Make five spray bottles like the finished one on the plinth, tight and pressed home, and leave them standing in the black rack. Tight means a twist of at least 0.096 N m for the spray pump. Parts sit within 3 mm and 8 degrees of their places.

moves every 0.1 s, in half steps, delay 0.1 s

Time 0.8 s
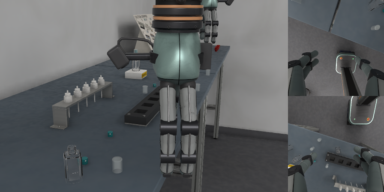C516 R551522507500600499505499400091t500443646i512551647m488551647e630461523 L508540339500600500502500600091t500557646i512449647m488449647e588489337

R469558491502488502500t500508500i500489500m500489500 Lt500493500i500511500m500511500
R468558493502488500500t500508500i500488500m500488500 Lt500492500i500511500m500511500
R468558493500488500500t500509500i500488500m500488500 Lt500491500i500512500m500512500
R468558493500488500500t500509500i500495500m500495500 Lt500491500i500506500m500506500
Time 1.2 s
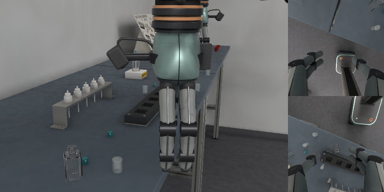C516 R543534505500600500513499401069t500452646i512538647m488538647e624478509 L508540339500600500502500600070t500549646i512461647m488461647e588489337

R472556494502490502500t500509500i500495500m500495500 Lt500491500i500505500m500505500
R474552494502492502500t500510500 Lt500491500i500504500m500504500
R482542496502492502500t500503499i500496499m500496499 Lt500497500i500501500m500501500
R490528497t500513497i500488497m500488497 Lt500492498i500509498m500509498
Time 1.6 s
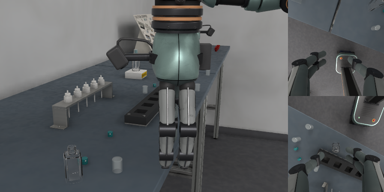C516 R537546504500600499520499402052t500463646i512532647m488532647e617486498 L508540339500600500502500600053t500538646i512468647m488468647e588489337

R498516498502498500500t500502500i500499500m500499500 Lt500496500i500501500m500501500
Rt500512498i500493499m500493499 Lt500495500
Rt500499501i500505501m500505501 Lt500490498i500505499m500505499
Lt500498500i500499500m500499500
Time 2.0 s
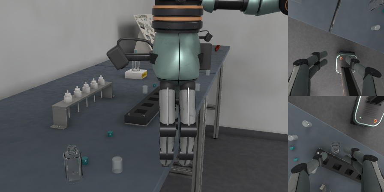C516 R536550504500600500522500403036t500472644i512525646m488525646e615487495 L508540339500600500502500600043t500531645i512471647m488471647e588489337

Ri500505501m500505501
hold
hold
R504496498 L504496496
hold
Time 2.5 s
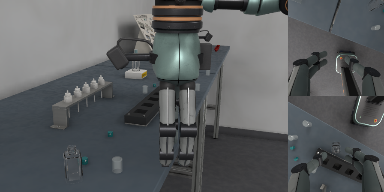C516 R536550504500600500522500402045t500469645i512530647m488530647e616487495 L508540339500600500502500600044t500531645i512470647m488470647e588489337

hold
hold
R498508498500504500500
R496522498500508500500
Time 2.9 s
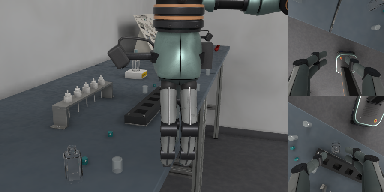C516 R536550504500600500521500402045t500469645i512530647m488530647e615487495 L509540338500600500502500600044t500531646i512470647m488470647e588489337

R496542498
R500556500500504500500
R502548498
R502532498
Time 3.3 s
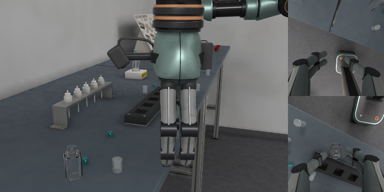C516 R535559504501600500518500402045t500468645i512530647m488530647e613489492 L508540338500600500502500600044t500531646i512470647m488470647e588489337

R502514498
hold
hold
hold
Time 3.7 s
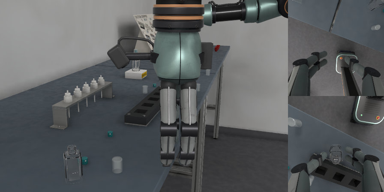C516 R535563504500600500518500402045t500468645i512530647m488530647e613489490 L509540339500600500502500600044t500531646i512470647m488470647e588489337

Rt500504500i500496500m500496500
Ri500495500m500495500
Rt500505500i500495500m500495500
Rt500504500i500495500m500495500
Rt500504500i500495500m500495500
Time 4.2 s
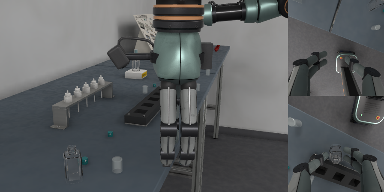C516 R535563504500600500518500402036t500473645i512526647m488526647e613489490 L509540339500600500502500600044t500531646i512470647m488470647e588489337

Rt500504500i500495500m500495500
Rt500504500i500495500m500495500
Rt500501500i500499500m500499500
Rt500505499i500496499m500496499
Rt500510496i500493497m500493497
R502496500t500513495i500490496m500490496
R502488500m500491497
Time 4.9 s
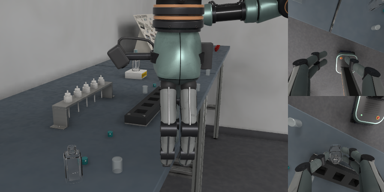C516 R535563504500600500518500402028t500476645i512521646m488521646e613489490 L509540339500600500502500600044t500531646i512470647m488470647e588489337

R498478496500502500500t500513496i500490497m500490497
R484466480500508502500
R465460461500516502500
R442460435500526500500
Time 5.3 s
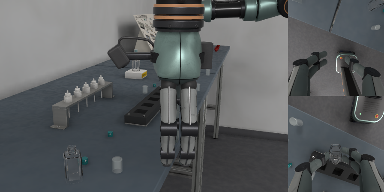C516 R533558502499600500514500401027t500477645i512521646m488521646e612489490 L509540339500600500502500600044t500531646i512470647m488470647e588489337

R423466415500534498500
R412472404500538500500 L500500498
R412480404500538500500
R420488412500536500500
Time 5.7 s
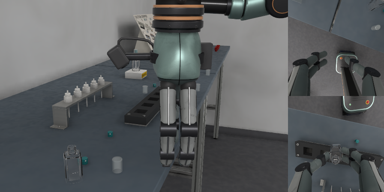C516 R516552484500600500489500401027t500477645i512521646m488521646e598490477 L508540339500600500502500600044t500531646i512470647m488470647e588489337

R431496421502532500500
R453504444502522502500
R473510467500514502500
R491508487
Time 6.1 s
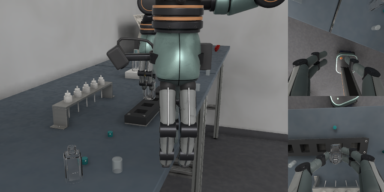C516 R502552469500600500468500405027t500477645i512521646m488521646e581483463 L508540338500600500502500600044t500531646i512470647m488470647e588489337

hold
hold
hold
hold
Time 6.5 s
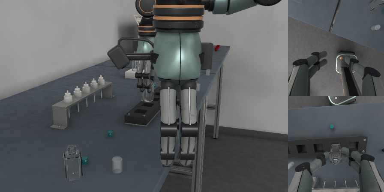C516 R502553468500600500467500405027t500477645i512521646m488521646e581483462 L509540339500600500502500600044t500531646i512470647m488470647e588489337

hold
R500500500
R500504498
R500506498
R502508498
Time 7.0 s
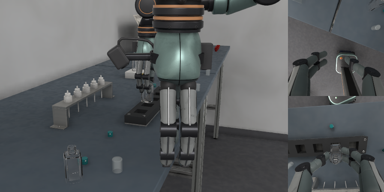C516 R501554468500600500467500405027t500477645i512521646m488521646e581482462 L508540338500600500502500600044t500531646i512470647m488470647e588489337

R502508498
R504508498
R502508500
R504510500
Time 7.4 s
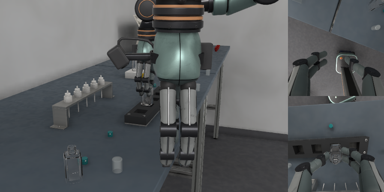C516 R501556468500600500467500405027t500477645i512521646m488521646e580482462 L508540338500600500502500600044t500531646i512470647m488470647e588489337

R502508500
R502508500
R502508500
R502508498
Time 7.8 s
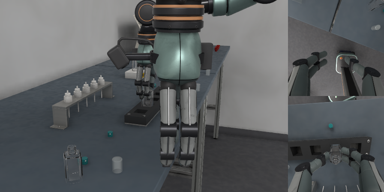C516 R501559468500600500467500405027t500477645i512521646m488521646e579481462 L508540338500600500502500600044t500531646i512470647m488470647e588489337

R502508498
R502508500
R504506500
R502502500
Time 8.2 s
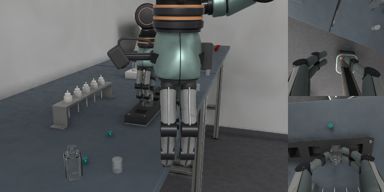C516 R502561468500600500467500405027t500477645i512521646m488521646e578481462 L509540339500600500502500600044t500531646i512470647m488470647e588489337

hold
hold
hold
R502500498t500507498i500495499m500494499
R502502498t500501500i500499500m500499500
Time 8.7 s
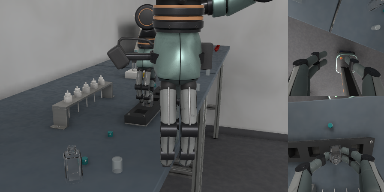C516 R501561468500600500467500405027t500477645i512521646m488521646e578480462 L509540338500600500502500600044t500531646i512470647m488470647e588489337

Rt500499500i500501500m500501500
Rt500498500i500503500m500503500
Rt500497500i500504500m500504500
Rt500494500i500507500m500508500
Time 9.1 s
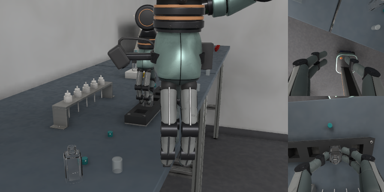C516 R501562468500600500467500405031t500475645i512522646m488522647e578480462 L509540338500600500502500600044t500531646i512470647m488470647e588489337

Rt500494500i500506500
R504496500t500496500i500505500
hold
R504490500
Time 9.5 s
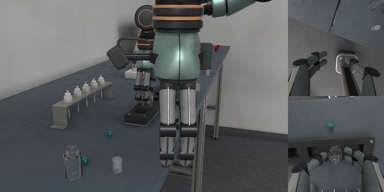C516 R501562468500600500467500405044t500469645i512529646m488530647e578480462 L508540338500600500502500600044t500531646i512470647m488470647e588489337

R504482500
R502464500
R504446500
R509428511
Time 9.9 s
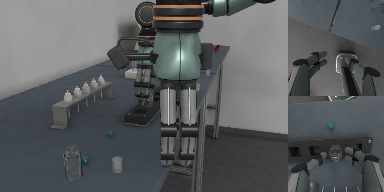C516 R501557468500600500467500405045t500469645i512530646m488530647e580482462 L508540339500600500502500600044t500531646i512470647m488470647e588489337

R518418526
R524414542
R530420551
R528440547
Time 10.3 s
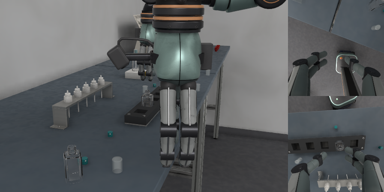C516 R504542473500600500467500405045t500468645i512530646m488530647e584485466 L508540338500600500502500600044t500531646i512470647m488470647e588489337

R519470532
R511490515
hold
hold
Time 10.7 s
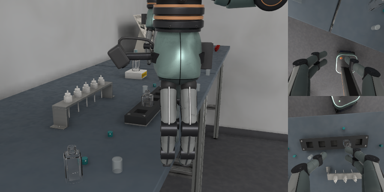C516 R508534481500600500467500405045t500468645i512530646m488530647e588485473 L509540339500600500502500600044t500531646i512470647m488470647e588489337

hold
hold
B502496497
B507489490
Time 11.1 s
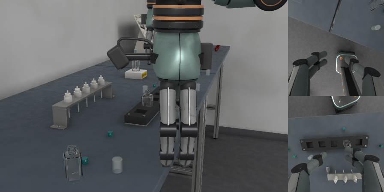C516 R508534480500600500467500405045t500468645i512530646m488530647e588485473 L508540338500600500502500600044t500531646i512470647m488470647e588489337

B514479481
B520470473
B525461465
B529455460
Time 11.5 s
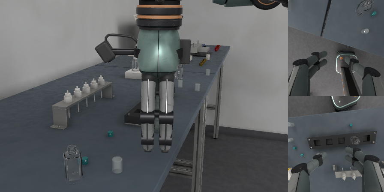C516 R508533494500600501463500407045t500468645i512530646m488530647e586485484 L501540352500600501507499600044t500531646i512470647m488470647e580489348

B533448454
B534446451
B535443448
B535444449
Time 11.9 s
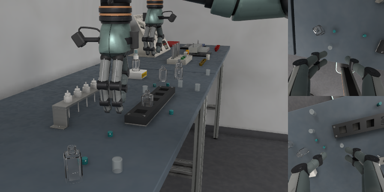C516 R509534534500600500451500413045t500468645i512530646m488530647e586485513 L484540395500600500521500598044t500531646i512470647m488470647e562489379

B535444450
B534446451
B530453457
B527458461
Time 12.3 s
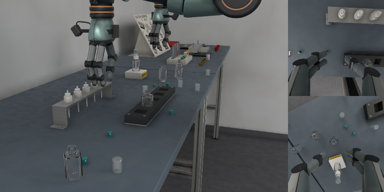C516 R518534578500600500438500421045t500468645i512530646m488530647e591485544 L472540444500600499535500594044t500531646i512470647m488470647e547489416

B522465469
R503494492 B516474477
B511484485
B505494493
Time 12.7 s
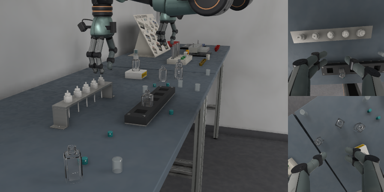C516 R528535606500600499431500428045t500468645i512530646m488530647e597485565 L469540477500600499544501590044t500531646i512470647m488470647e541490441

hold
hold
hold
hold
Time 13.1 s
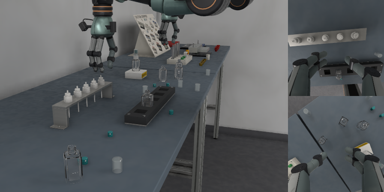C516 R529534607500600500430500428045t500468645i512530646m488530647e597485567 L468540479500600500545500589044t500531646i512470647m488470647e540489444

hold
hold
hold
hold
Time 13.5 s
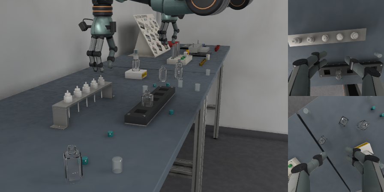C516 R529534608500600500430500428045t500468645i512530646m488530647e597485567 L468540480500600500545500589044t500531646i512470647m488470647e539489444

hold
hold
L501498490500502500500
L500498476500506500500
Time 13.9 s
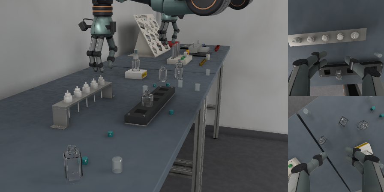C516 R529534608500600500430500428045t500468645i512530646m488530647e597485567 L468540479500600500545500589044t500531646i512470647m488470647e540489444

L499500448500512500500
L497502417500518500500
L498502393500522500500
L497504377500526500500
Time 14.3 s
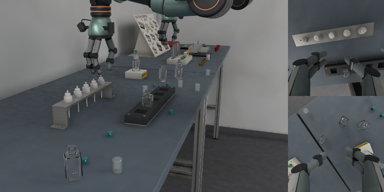C516 R529534608500600500430500428045t500468645i512530646m488530647e597485567 L468540470500600500552500585044t500531646i512470647m488470647e540491435

L497504375502528500500
L495504373500528500500
L495504377500528500500
L495506377500528500500
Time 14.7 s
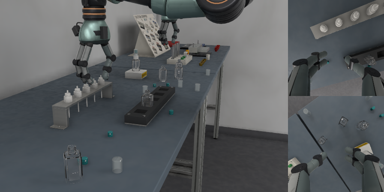C516 R529534608500600500430500428045t500468645i512530646m488530647e597485567 L467541443500600500568500573044t500531646i512470647m488470647e540490411

L497506379500528500500
L497506373500528500500
L497508377500526500500
L497510375500528500500
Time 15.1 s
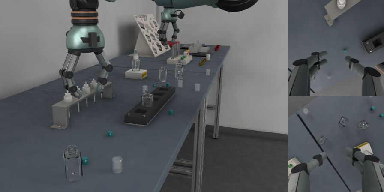C516 R529534608500600500430500428045t500468645i512530646m488530647e597485567 L466543417500600500582500558044t500531646i512470647m488470647e540481389

L497512377500528500500
L497512381500526500500
L498516387500524500500
L499518401500522502500
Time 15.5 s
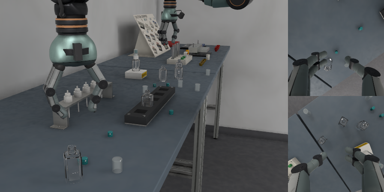C516 R529534608500600500430500428045t500468645i512530646m488530647e597485567 L464546388501600500592499538044t500531646i512470647m488470647e540468373

L500520430500516502500
L502516460500510500500
L501508486
L502502496
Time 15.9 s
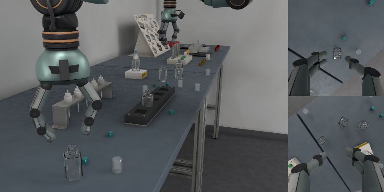C516 R529534608500600500430500428045t500468645i512530646m488530647e597485567 L464551375501600501596499528044t500531646i512470647m488470647e539467372

L504498500498500502500
hold
hold
hold
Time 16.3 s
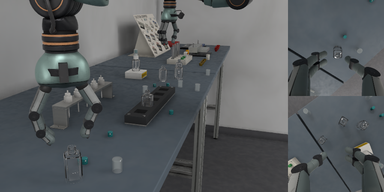C516 R529534608500600500430500428045t500468645i512530646m488530647e597485567 L464551375500600500596500528044t500531646i512470647m488470647e540467372

hold
L502496504
L504496504
hold
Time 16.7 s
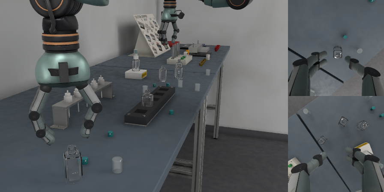C516 R529534608500600500430500428045t500468645i512530646m488530647e597485567 L464551375500600500596500528044t500531646i512470647m488470647e540467372

hold
hold
L508506499500498500500
L512518497500494500500
L510538497
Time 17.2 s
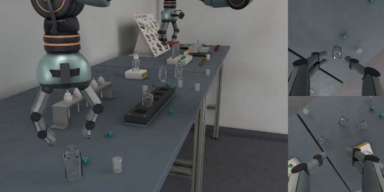C516 R529534608500600500430500428045t500468645i512530646m488530647e597485567 L465553374500600500595500530044t500531646i512470647m488470647e540468372

L506550499
L504544500
L502530502
L502512502
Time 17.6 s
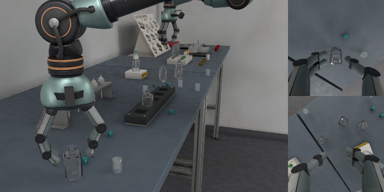C516 R529534608500600500430500428045t500468645i512530646m488530647e597485567 L466562374500600500595500531044t500531646i512470647m488470647e539472377

L504502500
hold
hold
Lt500496500i500504500m500504500
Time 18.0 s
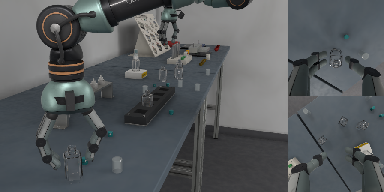C516 R529534608500600500430500428045t500468645i512530646m488530647e597485567 L466563374500600500595500531044t500531646i512470647m488470647e539473378

Lt500495500i500505500m500505500
Lt500495500i500505500m500505500
Lt500495500i500505500m500505500
Lt500495500i500505500m500505500
